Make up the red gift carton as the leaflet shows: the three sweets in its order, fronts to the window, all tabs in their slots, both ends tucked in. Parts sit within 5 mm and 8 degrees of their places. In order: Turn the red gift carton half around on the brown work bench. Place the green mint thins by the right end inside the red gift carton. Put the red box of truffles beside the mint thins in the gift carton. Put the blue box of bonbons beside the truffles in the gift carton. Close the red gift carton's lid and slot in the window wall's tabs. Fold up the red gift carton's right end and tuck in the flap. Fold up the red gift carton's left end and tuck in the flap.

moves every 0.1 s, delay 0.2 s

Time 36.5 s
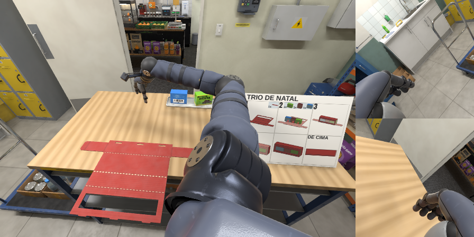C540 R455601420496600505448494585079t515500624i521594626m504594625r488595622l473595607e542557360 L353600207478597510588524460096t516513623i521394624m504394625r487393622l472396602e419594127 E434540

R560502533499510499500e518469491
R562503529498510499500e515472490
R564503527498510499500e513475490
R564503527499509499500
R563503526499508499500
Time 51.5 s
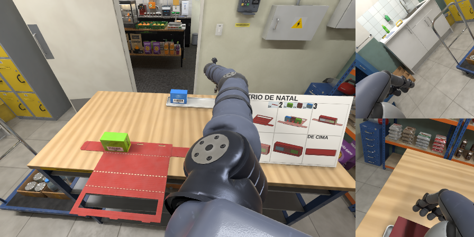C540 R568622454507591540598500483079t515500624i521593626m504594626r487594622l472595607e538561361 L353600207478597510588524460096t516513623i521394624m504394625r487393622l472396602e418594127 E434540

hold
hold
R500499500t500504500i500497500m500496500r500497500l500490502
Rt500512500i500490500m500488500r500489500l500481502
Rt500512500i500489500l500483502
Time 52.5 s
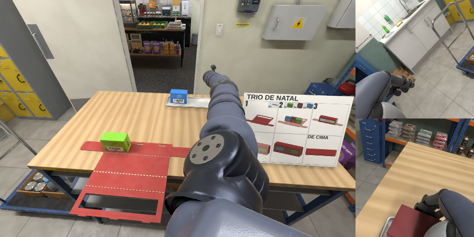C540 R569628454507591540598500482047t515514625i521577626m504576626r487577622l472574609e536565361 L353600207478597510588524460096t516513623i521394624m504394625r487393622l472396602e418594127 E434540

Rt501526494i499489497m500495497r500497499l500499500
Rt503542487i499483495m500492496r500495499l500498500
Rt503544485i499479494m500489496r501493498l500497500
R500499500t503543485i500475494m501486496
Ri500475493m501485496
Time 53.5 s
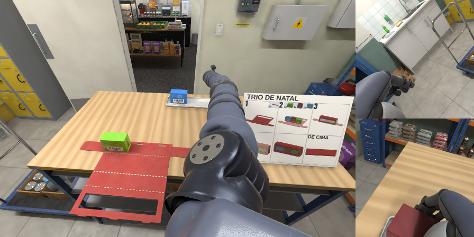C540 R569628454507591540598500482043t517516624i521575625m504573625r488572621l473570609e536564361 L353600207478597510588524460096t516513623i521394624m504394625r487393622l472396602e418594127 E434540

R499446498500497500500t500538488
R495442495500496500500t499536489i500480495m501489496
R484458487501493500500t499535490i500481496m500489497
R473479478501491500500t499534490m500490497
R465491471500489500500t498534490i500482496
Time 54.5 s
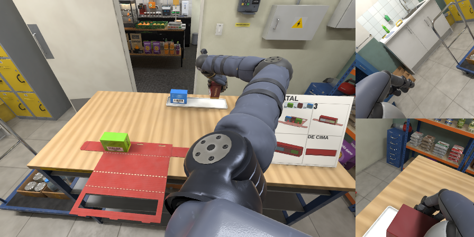C540 R545601436495591541599500512043t516516624i521574625m504573626r487572622l472570609e565541346 L353600207478597510588524460096t516513623i521394624m504394625r487393622l472396602e418594127 E434540

R450502460499477501500t499534490
R450502460499477501500t499535490i500482496
R449502460499476501500t499536490
R450502460499476500500t499537489i500481495
R450501460499476500500t499536489
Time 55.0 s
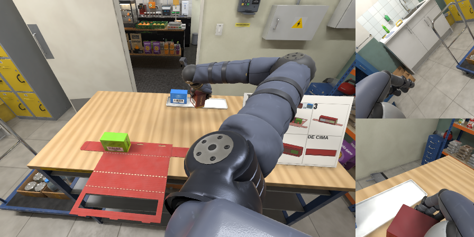C540 R517601414479591536586500551043t516516624i521574625m504573626r488572622l473571609e570537341 L353600207478597510588524460096t516513623i521394624m504394625r487393622l472396602e418594127 E434540

R448501460499476500500l500499500
R448501460499476500500
R449501461500477501500
R450501462500479501500
R450500462499480500500
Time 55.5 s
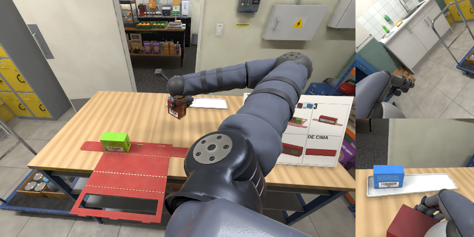C540 R489602392467591523556500583043t515516624i521574625m504573626r488572622l472571609e566539344 L353600207478597510588524460096t516513623i521394624m504394625r487393622l472396602e418594127 E434540

R450500462499480500500
R449500462500482501500
R451503463500484501500
R455514466500486500500
R463530473500489500500
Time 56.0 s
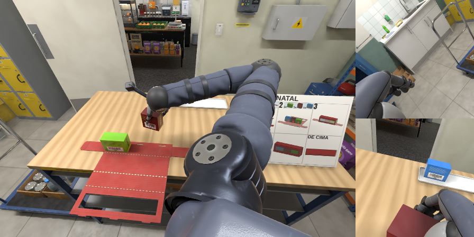C540 R461602371460591509523500597043t515516624i521574625m504573626r488572622l472571609e551549356 L353600207478597510588524460096t516513623i521394624m504394625r487393622l472396602e418594127 E434540

R479547485499494500500
R494551494
R501531498
R502509500
R501499500
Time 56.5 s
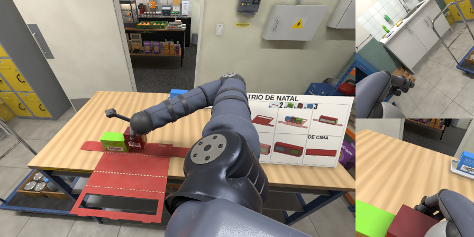C540 R448622361460592503509501600043t515516624i521574625m504573626r488572622l472571609e539560360 L353600207478597510588524460096t516513623i521394624m504394625r487393622l472396602e419594127 E434540

hold
R499503500500499500500
R498513502500495500500
R498519502500493500500
R499512502500495500500
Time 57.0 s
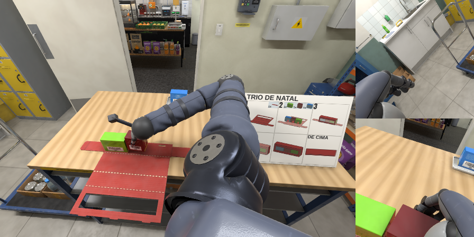C540 R448624362459591503508501600043t515516624i521574625m504573626r488572622l472571609e539561360 L353600207478597510588524460096t516513623i521394624m504394625r487393622l472396602e419594127 E434540

Rt501537489i500482496r500494498
hold
R500500499
Rt500525495i500488498m501493499r500496499
Rt500506500i500497500m500498500r500499500l500499500
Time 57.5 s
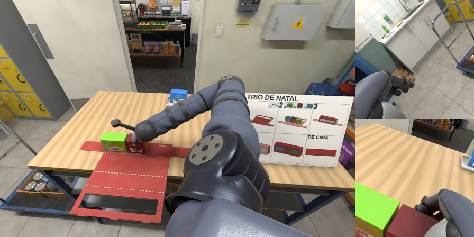C540 R447628362459591500502500600043t515516624i521574625m504573626r487572621l473571609e540561360 L353600207478597510588524460096t516513623i521394624m504394625r487393622l472396602e418594127 E434540

Rt500499500i500501500m500501500r500501500l500501500
Rt500498500i500502500m500502500r500503500l500503500
Rt500498500i500504500m500504500r500504500l500504500
Rt500496500i500505500m500505500r500506500l500507500
Rt500490499i500513499m500513499r500513500l500517499
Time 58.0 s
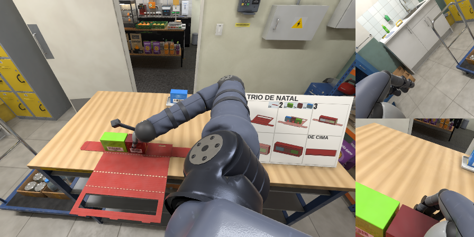C540 R447628362459591500502500600049t515512625i521577626m504576626r487575622l473574609e540561360 L353600207478597510588524460096t516513623i521394624m504394625r487393622l472396602e418594127 E434540

Rt500487499i500516499m500516499r500517500l500519498
Rt500490500i500512500r500514500
Rt500496500
Rl500502499
hold
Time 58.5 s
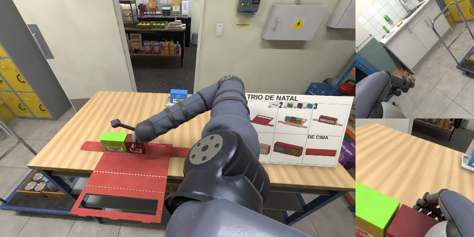C540 R447628362459591500502501600080t515499624i521594625m504593625r487594622l473595607e540561360 L353600207478597510588524460096t516513623i521394624m504394625r487393622l472396602e418594127 E434540

R500496500
R501485500
R501470501
R502453504500501499500
R505447512500501498500
R515461530500501497500
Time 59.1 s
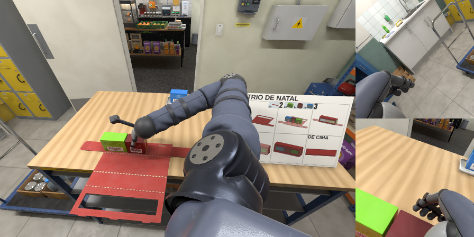C540 R448619362459591500502501600079t515500624i521594625m504594625r487594622l473593608e542557359 L353600207478597510588524460096t516513623i521394624m504394625r487393622l472396602e418594127 E434540

R523478547500501495500e527481489
R527490556500501494500e525486488
R528497559500501493500
R528501559500502492500
R527501558500502492500
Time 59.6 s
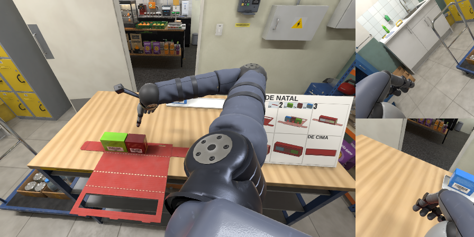C540 R458604384467595501504500600079t515500624i521594625m504594625r487594622l473593608e554548354 L353600207478597510588524460096t516513623i521394624m504394625r487393622l472396602e418594127 E434540

R526501558500502492500
R526500559500502492500
R526500558500502492500
R527500558500502492500
R527500558501502492500
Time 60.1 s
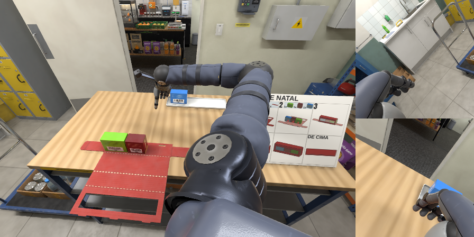C540 R474604416482598500508501600079t515500624i521594625m504594625r487594622l473593608e552548355 L353600207478597510588524460096t516513623i521394624m504394625r487393622l472396602e418594127 E434540

R527500558501502492500
R527501558500502493500
R526506555500502494500
R521515547501501495500
R517521540501501496500e460513509
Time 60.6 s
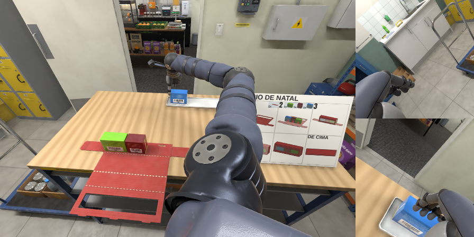C540 R490605447495600499511501599079t515500624i521594625m504594625r487595622l473593608e539557361 L353600207478597510588524460096t516513623i521394624m504394625r487393622l472396602e418594127 E434540

R512518528e466508507
R505507513e483505503
R500502502
hold
hold
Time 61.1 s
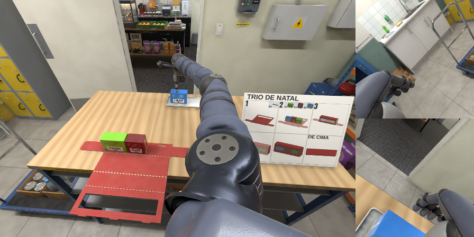C540 R497612462499600499512501599079t515500624i521594625m504594625r487595622l473593608e526561363 L353600207478597510588524460096t516513623i521394624m504394625r487393622l472396602e419594126 E434540

R500519501
R500538501500499500500
R500539500
R500527500
R500514500
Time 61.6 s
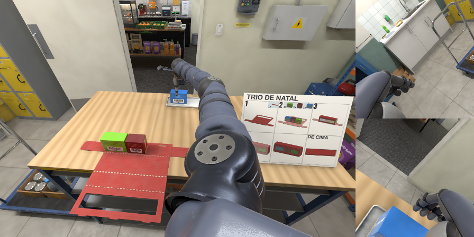C540 R497622462500600500511500599079t515500624i521594625m504594625r487595622l473593608e524565363 L353600207478597510588524460096t516513623i521394624m504394625r487393622l472396602e418594127 E434540

hold
hold
Rt500506500i500496500m500495500r500496500l499495502
R500500500t500514500i500488500m500488500r500488500l499487501
Rm500488500r500488500l500487501
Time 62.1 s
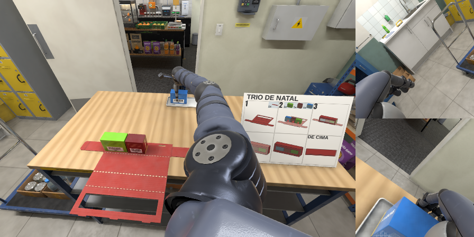C540 R497628462499600500511500599079t515500624i521594625m504594625r487594622l473593608e523567363 L353600207478597510588524460096t516513623i521394624m504394625r487393622l472396602e418594127 E434540

R500500500t500512500i500489500m500488500r500488500l500490499
Rt500510500i500488500m500488500r500488500
Rt500510500i500488500m500489500r500489500l500501500
Rt500505500i499498500m500499500r500496500l500499500
Rt501524495i499492498m500498498r500497499l500498500
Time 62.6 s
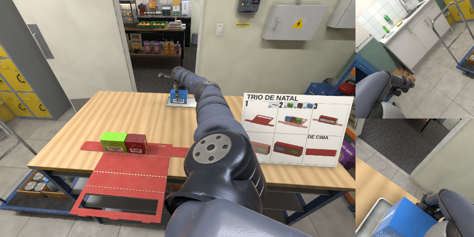C540 R497628462500600500511500599047t515515624i521577626m504577626r487576622l473577609e522567363 L353600207478597510588524460096t516513623i521394624m504394625r487393622l472396602e418594127 E434540

Rt503540488i499484496m501494497r500499499
Rt503542485i500480495m501490497r501494499l500497500
Rt503543484i500475494m501485497r501494499l500497500
Rt503542484
Rl500497500
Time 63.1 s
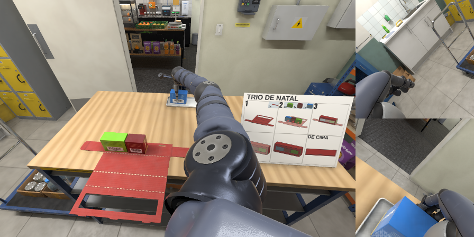C540 R497628462500600500511500599043t517519624i521577626m504577625r487576622l473575609e522567363 L353600207478597510588524460096t516513623i521394624m504394625r487393622l472396602e418594127 E434540

Rt502542484
hold
R500497500
R500481500
R500462500
R500445498
R499441493
R497456480
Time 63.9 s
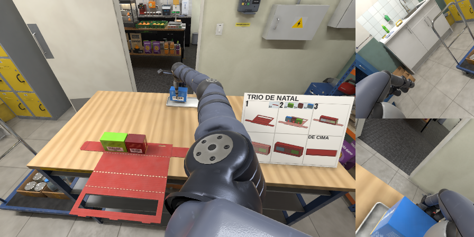C540 R497618462500600500511500599043t517518624i521577626m504577625r487576622l473575609e526562363 L353600206478597510588524460096t516513623i521394624m504394625r487393622l472396602e418594126 E434540

R493477467t500542484m500486496l501497500
R491489457
R489494446500499500500
R487498438
R486500435e530485487
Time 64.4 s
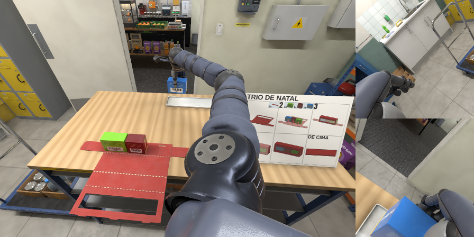C540 R493601447500600501511499599043t517518624i521577626m504577625r487576622l473574609e545553358 L353600206478597510588524460096t516513623i521394624m504394625r487393622l472396602e418594126 E434540

R485500436t500541485i499476494l500498500
R485501438
R487503439
R487501438498499500500
R487500437
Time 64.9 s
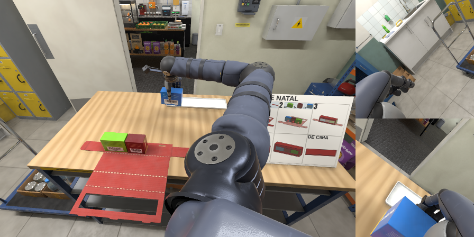C540 R486601413500600502511498599043t517518625i521577625m504576625r487576622l473574609e557546352 L353600207478597510588524460096t516513623i521394624m504394625r487393622l472396602e418594127 E434540

R486501437
R486501438
R486501438t499540485
R486506440
R488518446
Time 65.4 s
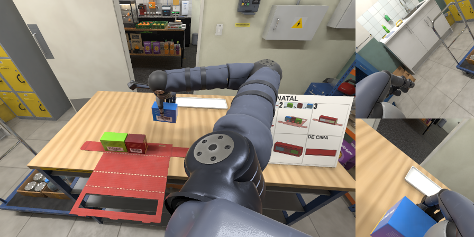C540 R478602380499600501510499599043t516518625i521577625m503576625r487576622l473574609e556546353 L353600207478597510588524460096t516513623i521394624m504394625r487393622l472396602e418594127 E434540

R491533459
R494549478
R497550492
R500529498
hold
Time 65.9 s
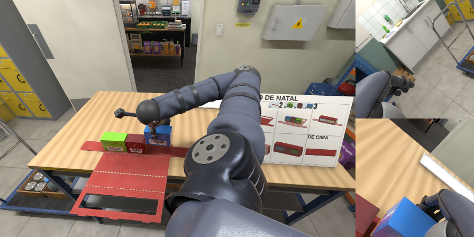C540 R474618359500600500510500600044t515518624i521577625m503576625r487576622l473574609e546554358 L353600207478597510588524460096t516513623i521394624m504394625r487393622l472396602e419594127 E434540

hold
hold
R500499500
hold
R500500501
